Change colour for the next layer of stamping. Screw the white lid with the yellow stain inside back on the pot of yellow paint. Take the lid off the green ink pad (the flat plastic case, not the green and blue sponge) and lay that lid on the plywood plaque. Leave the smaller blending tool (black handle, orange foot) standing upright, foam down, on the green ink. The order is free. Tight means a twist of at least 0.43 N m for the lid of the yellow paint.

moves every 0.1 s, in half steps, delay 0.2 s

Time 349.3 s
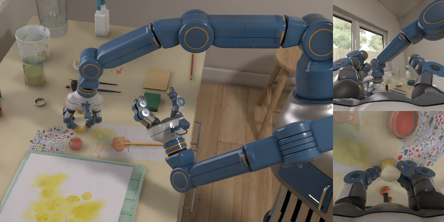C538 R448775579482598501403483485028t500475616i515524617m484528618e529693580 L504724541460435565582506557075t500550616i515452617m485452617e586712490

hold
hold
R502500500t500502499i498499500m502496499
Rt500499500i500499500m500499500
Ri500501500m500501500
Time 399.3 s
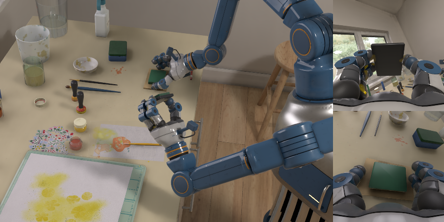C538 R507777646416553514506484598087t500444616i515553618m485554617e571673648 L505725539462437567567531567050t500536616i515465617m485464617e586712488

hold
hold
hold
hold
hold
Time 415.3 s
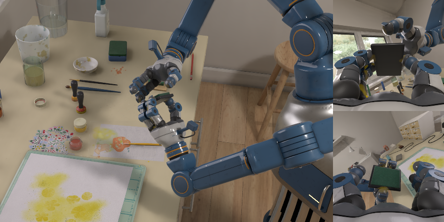C538 R502718548464507407426558533089t500444616i515556618m485555617e562660636 L505725539462437567567531567050t500536615i515464617m485464617e586712488

hold
R502502498t500502500i500498500m500497500
R503504495t500503501i500499500m500498500
R504506491t500507501i500496501m500495501
R508506488t500502500i501500500m500499500
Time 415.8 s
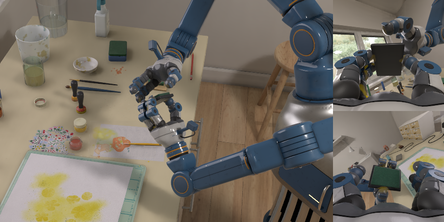C538 R502719548464507407426558533089t500444616i515555618m485555617e561660636 L505725539462437567567531567050t500536615i515464617m485464617e586712488

R509508486t500505500i500497500m500496500
R509510486t500498500i500499500m500500499
R508510488t500498500
R507508493m500501500
R503506495m500501500
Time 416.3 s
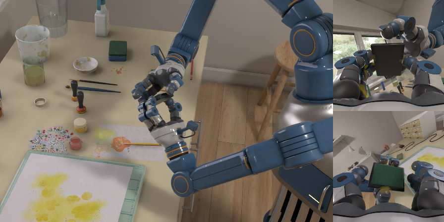C538 R504721545464507407426558533081t500449616i515553618m485551617e560662636 L505725539462437567567531567050t500536615i515464617m485464617e586712488

R502502498i500500499
hold
R502500500
hold
hold
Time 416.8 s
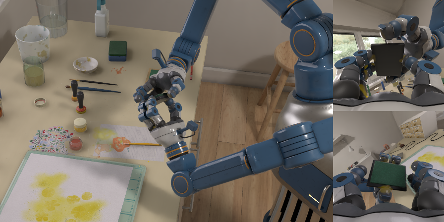C538 R505722543464507407426558533083t500446616i515552617m485552617e559664636 L505725539462437567567531567050t500536615i515464617m485464617e586712488

hold
hold
hold
hold
hold
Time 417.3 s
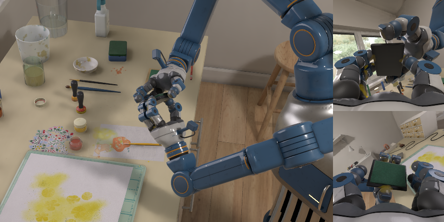C538 R505722543464507407426558533083t500446616i515552617m485552617e559664636 L505725539462437567567531567050t500536615i515464617m485464617e586712488

hold
hold
hold
hold
hold
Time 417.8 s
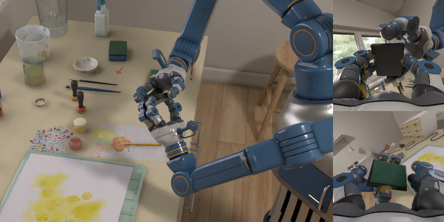C538 R505722543464507407426558533083t500446616i515553617m485552617e559664636 L505725539462437567567531567050t500536615i515464617m485464617e586712488

Lm499513496
hold
hold
hold
hold
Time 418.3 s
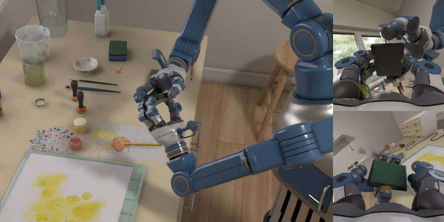C538 R505722543464507407426558533083t500446616i515553617m485552617e559664636 L505725539462437567567531567049t500536615i515464617m484464617e586712488

hold
hold
hold
hold
hold
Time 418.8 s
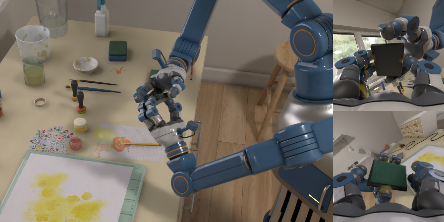C538 R505722543464507407426558533083t500446616i515553617m485552617e559664636 L505725539462437567567531567049t500536615i515464617m484464617e586712488

Lm501512497
hold
hold
hold
hold
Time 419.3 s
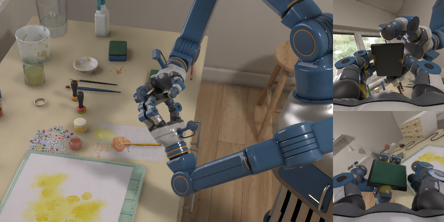C538 R505722543464507407426558533083t500446616i515553617m485552617e559664636 L505725539462437567567531567050t500536615i515464617m484464617e586712488

hold
hold
hold
hold
hold
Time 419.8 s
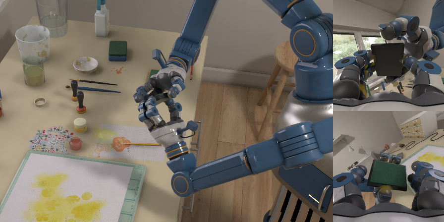C538 R505722543464507407426558533083t500446616i515553617m485552617e559664636 L505725539462437567567531567050t500536615i515464617m485464617e586712488

hold
hold
hold
hold
hold
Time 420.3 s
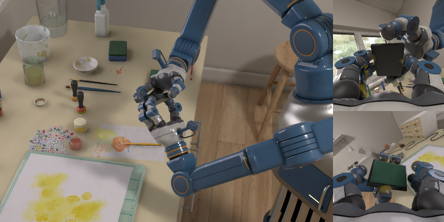C538 R505722543464507407426558533083t500446616i515553617m485552617e559664636 L505725539462437567567531567050t500536615i515464617m485464617e586712488

hold
hold
hold
hold
hold
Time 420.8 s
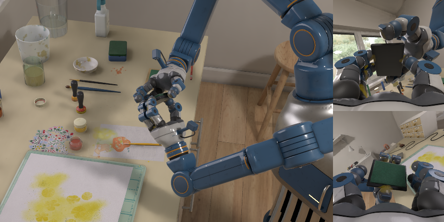C538 R505722543464507407426558533083t500446616i515553617m485552617e559664636 L505725539462437567567531567050t500536615i515464617m485464617e586712488

hold
hold
hold
hold
hold
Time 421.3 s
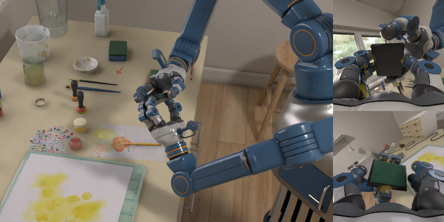C538 R505722543464507407426558533083t500446616i515553617m485552617e559664636 L505725539462437567567531567050t500536615i515464617m485464617e586712488

hold
hold
hold
hold
hold
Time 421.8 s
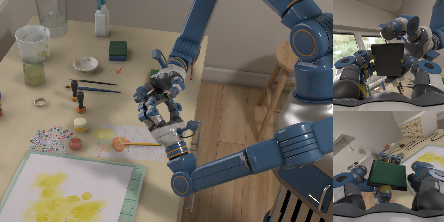C538 R505722543464507407426558533083t500446616i515553617m485552617e559664636 L505725539462437567567531567050t500536615i515464617m485464617e586712488

hold
hold
hold
hold
hold
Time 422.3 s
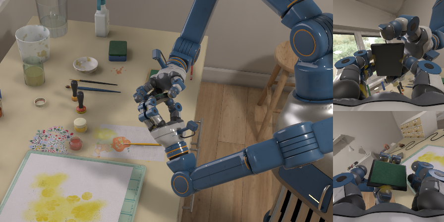C538 R505722543464507407426558533083t500446616i515553617m485552617e559664636 L505725539462437567567531567050t500536615i515464617m485464617e586712488

hold
hold
hold
hold
hold
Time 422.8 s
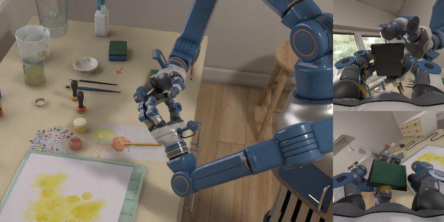C538 R505722543464507407426558533083t500446616i515553617m485552617e559664636 L505725539462437567567531567050t500536615i515464617m485464617e586712488

hold
hold
hold
hold
hold
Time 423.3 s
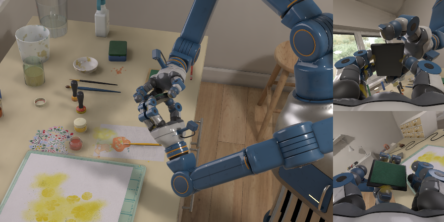C538 R505722543464507407426558533083t500446616i515553617m485552617e559664636 L505725539462437567567531567050t500536615i515464617m485464617e586712488

hold
hold
hold
hold
hold
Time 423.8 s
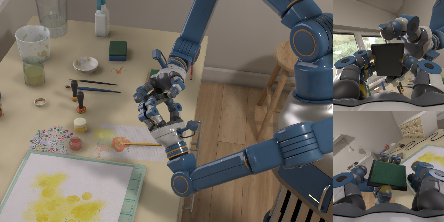C538 R505722543464507407426558533083t500446616i515553617m485552617e559664636 L505725539462437567567531567050t500536615i515464617m485464617e586712488

hold
hold
hold
hold
hold
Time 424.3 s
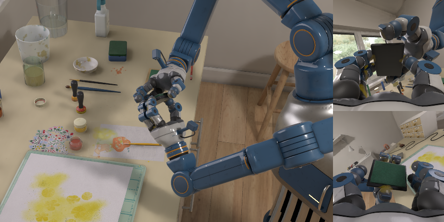C538 R505722543464507407426558533083t500446616i515553617m485552617e559664636 L505725539462437567567531567050t500536615i515464617m485464617e586712488

hold
hold
hold
hold
hold
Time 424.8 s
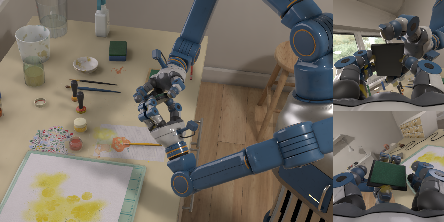C538 R505722543464507407426558533083t500446616i515553617m485552617e559664636 L505725539462437567567531567050t500536615i515464617m485464617e586712488

hold
hold
hold
hold
hold
